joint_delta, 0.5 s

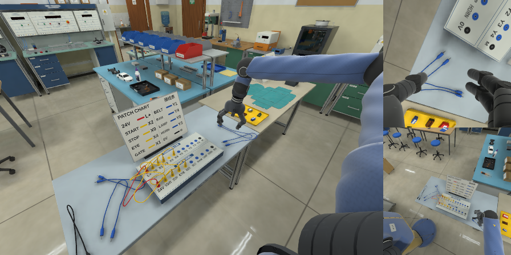R joints 112 66 -120 101 -72 1 80, 747 -552 171, 15 -1 -99, 71 70 10, 80, tips 0 -52 176, 15 51 178, -15 51 178. Torso joints 722. Base. Head -23 38. Camera 135 -43 750, 72 -30 -62, -39 -92 0

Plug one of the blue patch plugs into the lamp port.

R487525500492551520116500t500500500i500500500m500500500 B500500500 E499500
